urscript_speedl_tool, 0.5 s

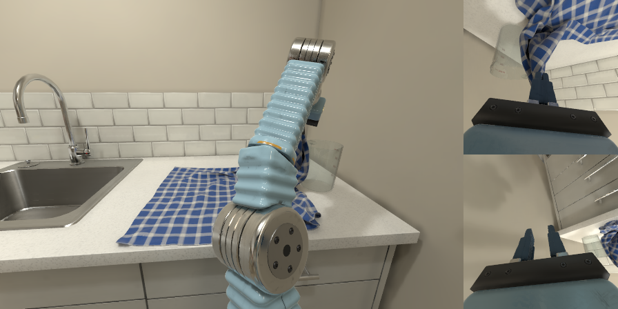R 321 214 74, 32 76 56, -87 0 50, 30. L 179 102 548, 17 72 68, -89 -19 42, 2. Camera 1204, 0 29 96, 100 0 0

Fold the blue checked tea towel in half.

speedl(in_tool([0.000, 0.000, 0.000, 0.00, 0.00, 0.00]), a=5) # right
rq_move(173) # right
speedl(in_tool([-0.074, 0.070, 0.022, -0.22, -0.31, 0.58]), a=5) # left
rq_move(255) # left
